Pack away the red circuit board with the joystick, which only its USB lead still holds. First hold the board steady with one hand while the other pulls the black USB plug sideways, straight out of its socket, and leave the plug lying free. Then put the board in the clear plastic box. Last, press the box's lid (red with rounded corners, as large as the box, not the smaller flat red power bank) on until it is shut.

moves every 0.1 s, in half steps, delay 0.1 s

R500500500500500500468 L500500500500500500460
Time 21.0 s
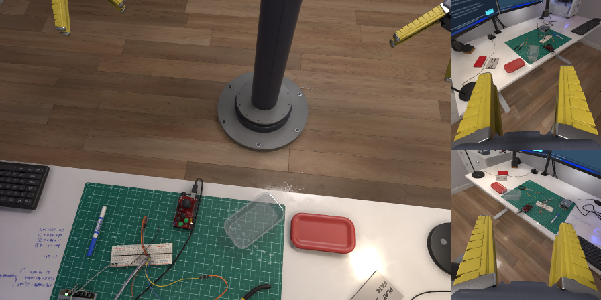C567 R418631382544545422413500451110e401644504 L598638357437538433426495567110e704603448

R503504493502502500500e499508488 L496502499500500500460
R508510482504502501500e497520470 L487506497500500498460
R516518462509506502500e488516456 L473510492499502496500
R522526444513510501500 L462514488499502494460
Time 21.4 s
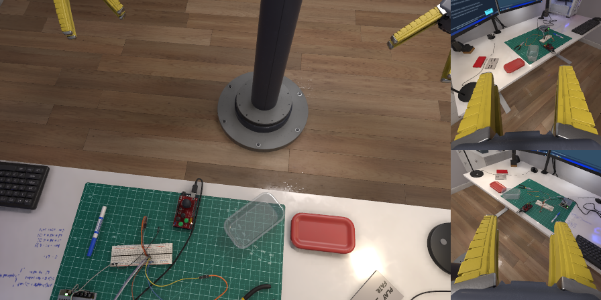C567 R419632379543547423412501452091e401647501 L596638356437539433426496567102e703604447

R529534430517510502500 L451520484498504492460
R535540420521512503500 L441524483497504488460
R536542416521514503500 L432528481497504488469
R536542416521514503500 L430528479497504488500
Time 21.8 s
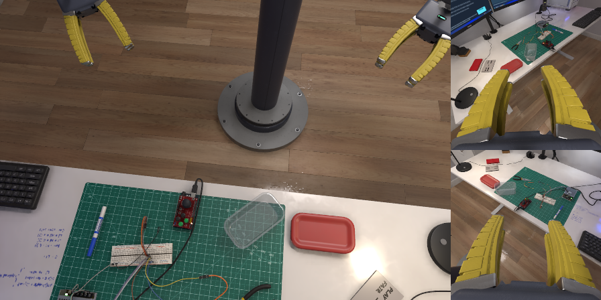C567 R426640363536558427409506460079e393644486 L584643353438542434428502569051e697608435

R536544416521514503500 L430528479497504488500
R536544416521514503500 L430530479497504488500
R538542413521514503500 L428530480497504488500
R538542413521514503500 L428528480497506488500
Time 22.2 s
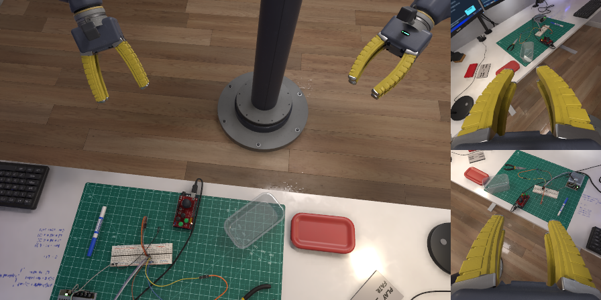C567 R434650344527570434405510471079e384635462 L568650348439546435431510572041e685614420

R532536425517514504500 L438524481497504488500e445514447
R524528445513510503500 L454518486498502492500e457512463
R521522456511508502500 L461514490499502494500e465508471
R519522457511506502500 L465514490499502494500e465506473
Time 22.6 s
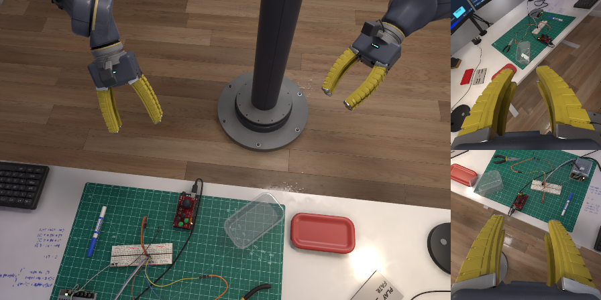C567 R441657329520578441402510480079e381620437 L556655344441549436434516573041e673617408

R516518462509506502500e504438437 L472512492501502494500e470504478
R510512473506504501500e508468455 L478508495499502496500e478502485
R506510480504504499500e510502471 L481506496500502498500e483502488
R506512480506504501500e513526476 L483508496500502498500
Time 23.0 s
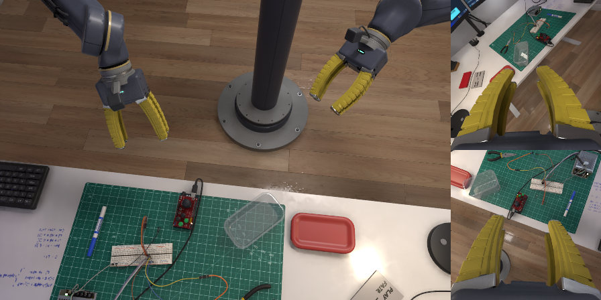C567 R444661322517582445402510485079e382608424 L550657343442551437436519574041e667618403

R510510479 L484506493499502496500
R512510479504502501500 L484506493
R510512481506504501500e521548475 L483506496500500498500
R510510479504504501500e523546476 L483508496499500496500
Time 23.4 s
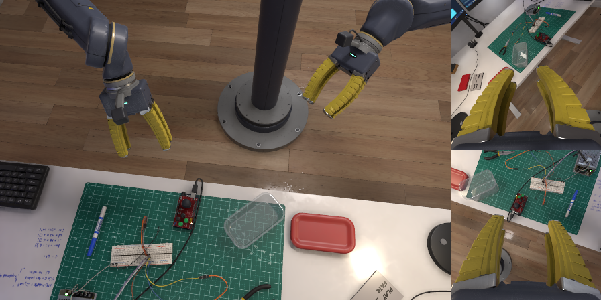C567 R445663317515584448401510488079e385615418 L546659341442552437437520575041e663618400

R512514471506506501500e533556464 L474510494499502494500
R519524450513508501500e552564439 L458516487499504494500
R528534434515510503500e567558417 L447522481498504492500
R534538425517512504500 L438526481497504488500
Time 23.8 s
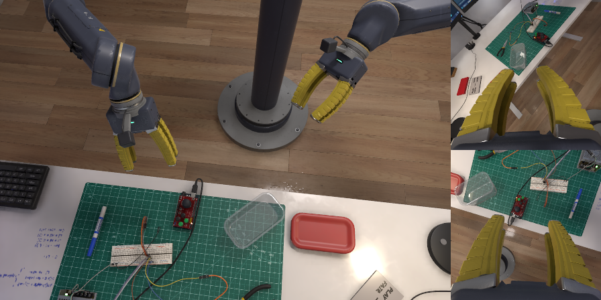C567 R449668308512588454401510493079e393628409 L538662339443554438440524576041e657619396

R537540420519514504500 L432526483497504488500
R538544415521514503500 L430528479497504488500
R537548418522514505500e589498404 L430530479497504488500
R527562437520516506500e574482421 L434526480497504488500
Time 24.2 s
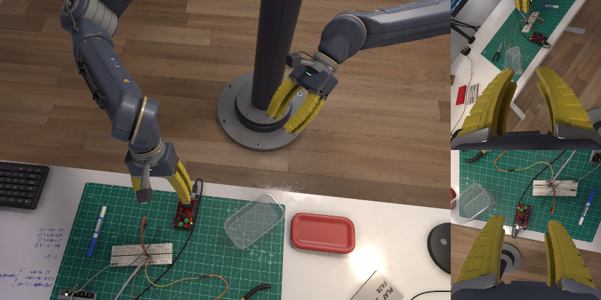C567 R457677291507594468400508504079e412635388 L523668334446558439445531577041e641619388

R515578458518518508500e558482442 L443524484498504490500
R505578478514514507500e542486460 L454518488498504492500
R500566492510512506500e527490475 L467514489499502494500
R496546501505508505500e516498488 L478508495
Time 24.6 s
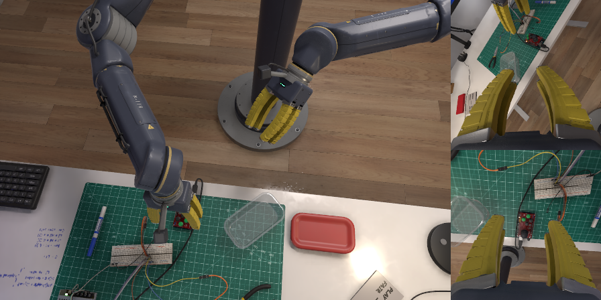C567 R461693282499598481401502516079e426631373 L511673331448560439449535578041e626619384

R498526500502504502500 L487506499500500498500
R498512500
L498500498
R498500500500500502500
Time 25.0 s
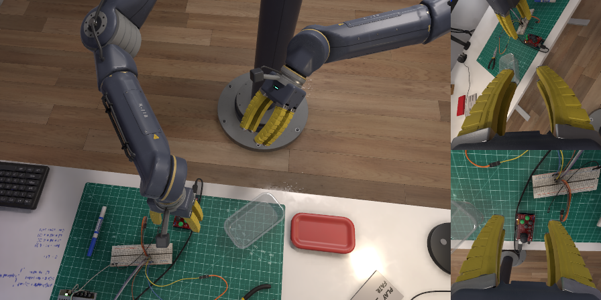C567 R460698282497598483402500519079e429631372 L509674330449561439450536578041e622619383

hold
R500500500500500500500
R500502500500500500495
R500510498500498500500
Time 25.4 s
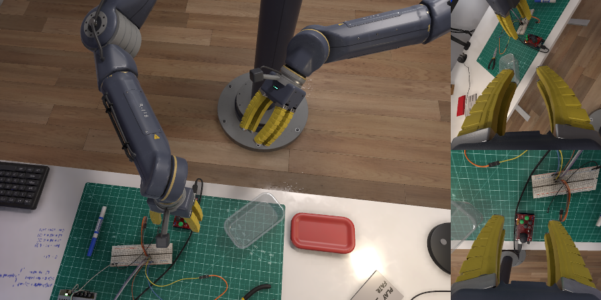C567 R460698282496598483402500519079e429631371 L509674330449561439450536578041e621619383

R499524494
R498538492500496500500
R498546490500494500500
R498546492
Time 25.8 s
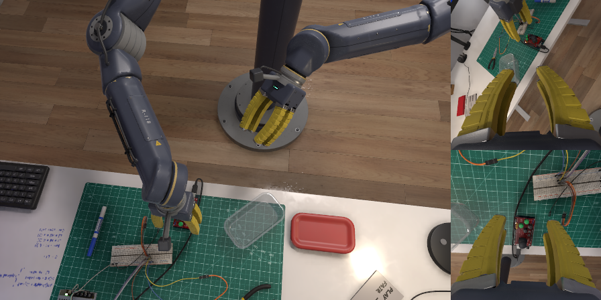C567 R460704281497599483401500516074e431633371 L509674330449561439450536578041e621619383

R499540496
R502536498
R500534498
R500526498
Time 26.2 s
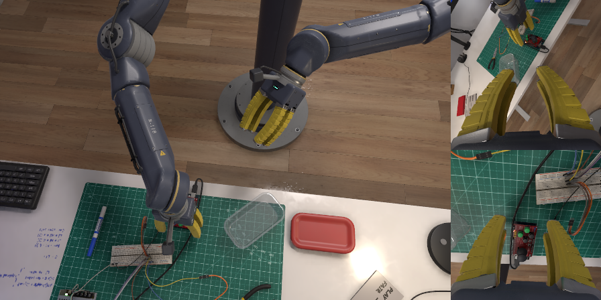C567 R460713280497599483401500515074e435637370 L509674330449561439450536578041e621619383

R500516500
R500508500
hold
hold
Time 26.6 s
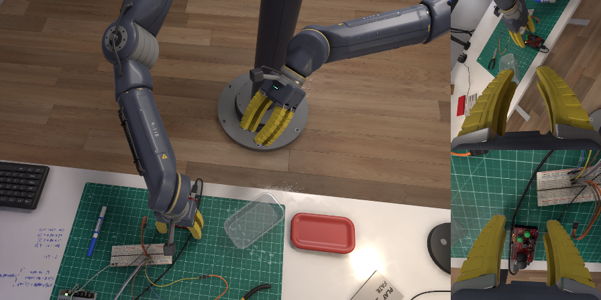C567 R460716280497599483401500515074e437639370 L509674330449561439450536578041e621619383

hold
R500500500500498500466
hold
hold
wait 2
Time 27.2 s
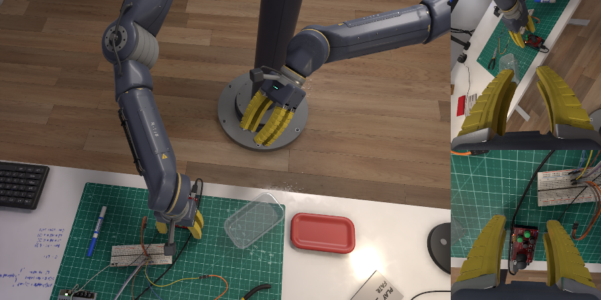C567 R460716280497598483401500515074e437639371 L509674330449561439450536578041e621619383

hold
hold
hold
hold
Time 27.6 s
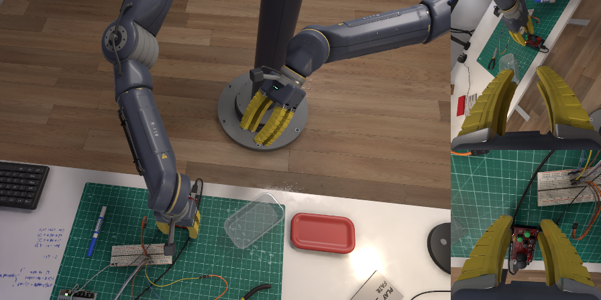C567 R460716280497599483401500515051e437639371 L509674330449561439450536578041e621619383

hold
hold
hold
R498490502 L498504498
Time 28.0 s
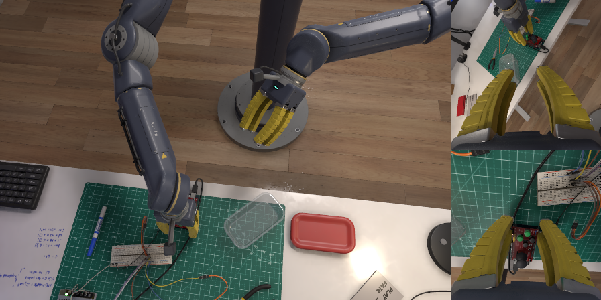C567 R460716280497599483401500515049e437639370 L509674330449561439450536578041e621619383

R497474507500502500500 L493506497500502498500
R497458513497508497500 L489508496
R499452521495516495500 L488510492500502498500
R497462523490522492500 L486514491501502496500
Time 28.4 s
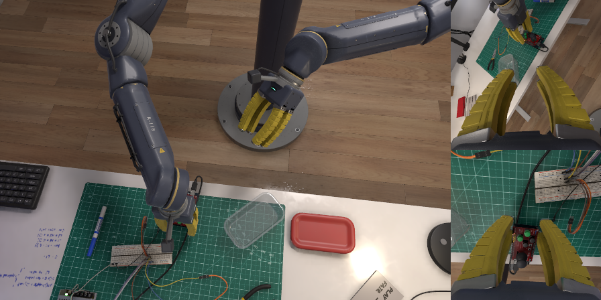C567 R459711281497598482402500517049e432637372 L507675330449561439451537579041e620619382

R496478526490528490500 L481516490
R495486524489532488500 L477520489499502496500
R497488521488532491500 L476526487499502494500
R497490523488532491500 L474530483499502494500
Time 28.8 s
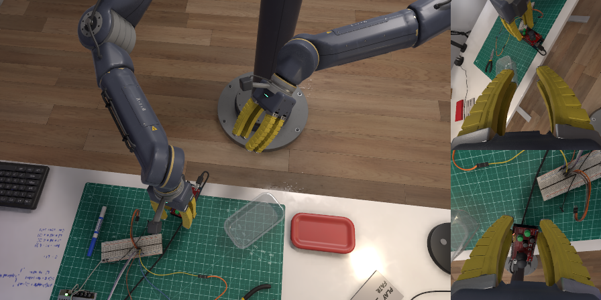C567 R458705287499596474408509537048e422637380 L503678327450563440453538579041e614619382

R495492524488532491500 L475532481499502494500e461514501
R497492523487532489500 L477534481499504494500e462514503
R497492523487530489500e472500529 L481536480499504494500e462512503
R497492523488530491500e475498524 L481534482499502494500
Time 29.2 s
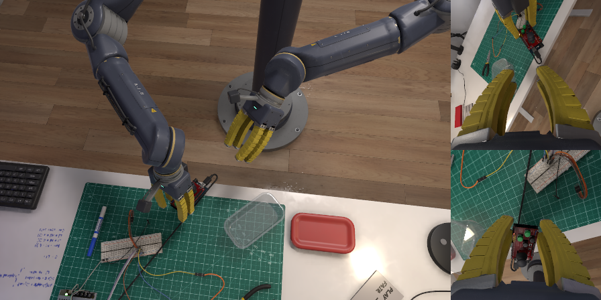C567 R457703292498593464421520557049e415640387 L498686323452564441456541580041e605621382

R497492521488532491500 L483534481499502494500
R497492523490532490500 L486532483499502494500
R495492524488530491500 L486526485499502496500
R497490521488530491500e476480514 L489522488499502496500
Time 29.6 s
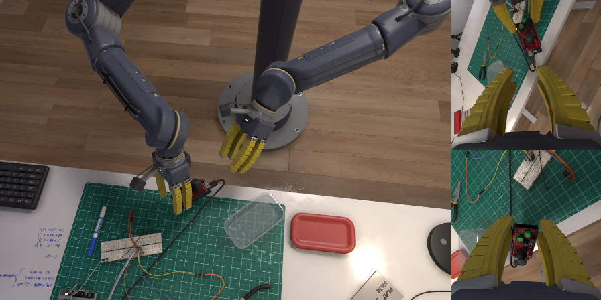C567 R457701297494590456439532572048e411641393 L494693319453566441460543581041e597623382

R498492519488528491500e470446496 L491518490499502496500
R497492515492522492500e475436487 L494514491
R497494513494516493500e481444488 L495512495
R496496509497510495500e490462490 L497508497500500498500
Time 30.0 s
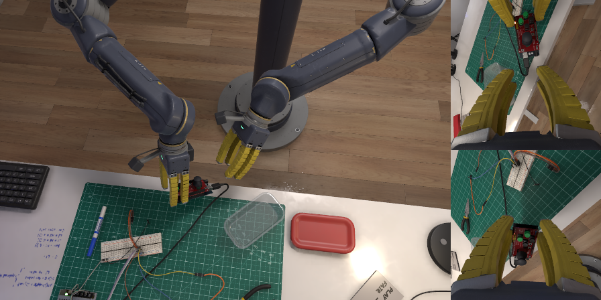C567 R456699301490585449457542580048e405633394 L492698316454567442462545581041e592625383

R497500505500506498500e495480495 L499504496
R498500502e499492496
hold
L498500502
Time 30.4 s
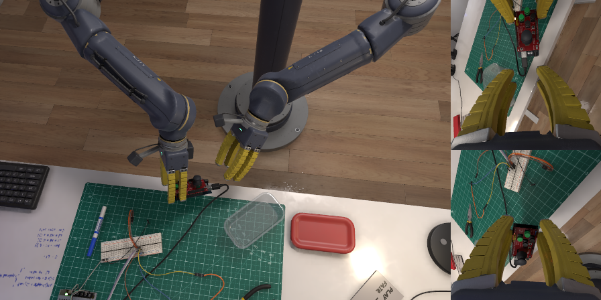C567 R455699302489585448462544581048e404627392 L492699315455567441462545581041e590625383

hold
hold
hold
L496508493500502500507
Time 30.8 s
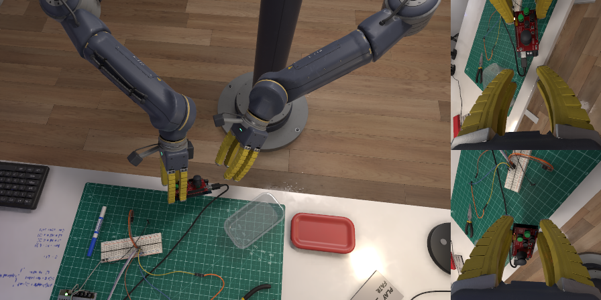C567 R455699302489585448462544581048e404627392 L491699316455567441462545581041e590625383

L493516485
L490520484498502502500
L490522482498502502500
L491524479498502502500
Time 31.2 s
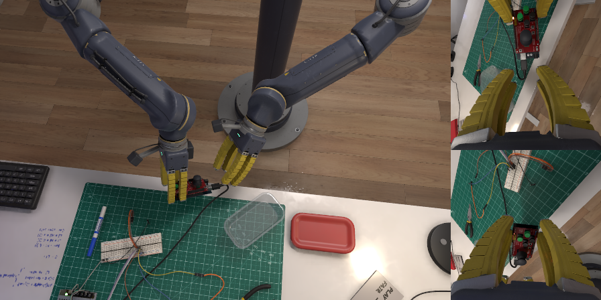C567 R455699302489585448462544581048e404627392 L490702313453566442463545581043e587626384

L489522480498502502500
L489524480498502500500
L490522482498502500500
R500500500500500498500 L493516485498502500500
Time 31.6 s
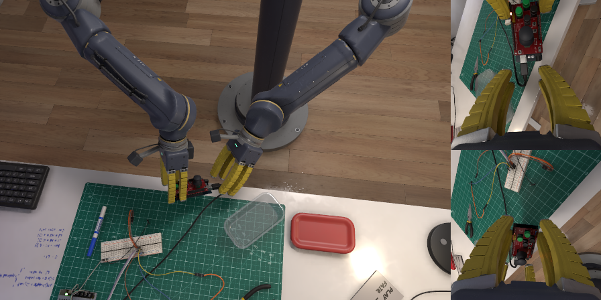C567 R455699302488585448462544581048e404627392 L487708308451565442464546582049e580629386

L496510491
hold
hold
hold
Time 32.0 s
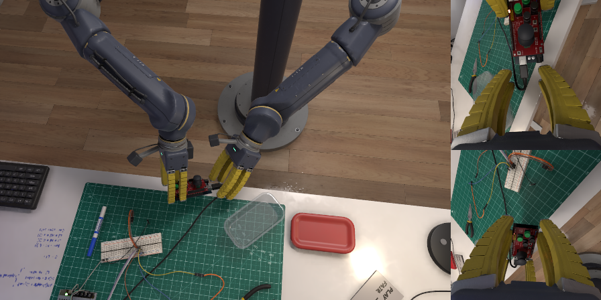C567 R455699302489585448462545581048e404627393 L486710307451565442465546582049e575630388

L500500498500500500460
L500500500500500500460
L500500500500500500460
hold
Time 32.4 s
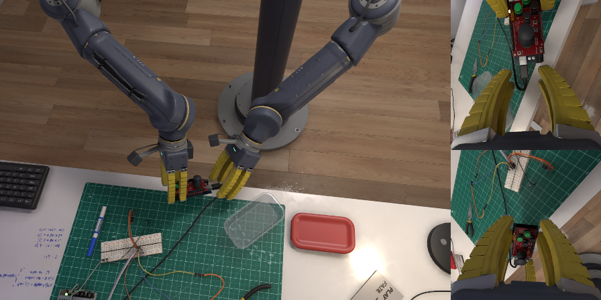C567 R455699302489585448462545581048e404627393 L486709307451565442465546581049e575630388

L500500500500500500460
L500500500500500500464
hold
hold
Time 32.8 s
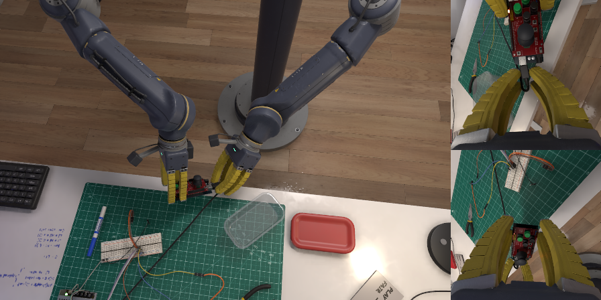C567 R456699302489585448462545581048e404627393 L486710306450565442465546582012e575630388

hold
hold
R500500502500500500500
hold
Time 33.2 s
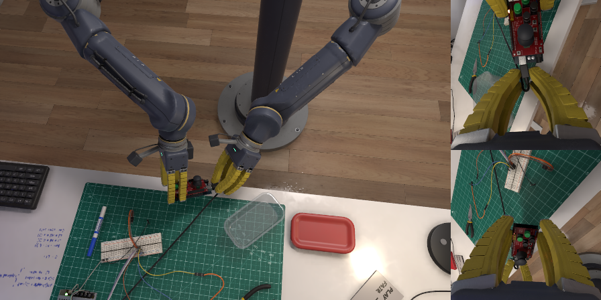C567 R455699302489585448463545581048e404627392 L486710306450565442465546582010e575630388

hold
hold
hold
hold
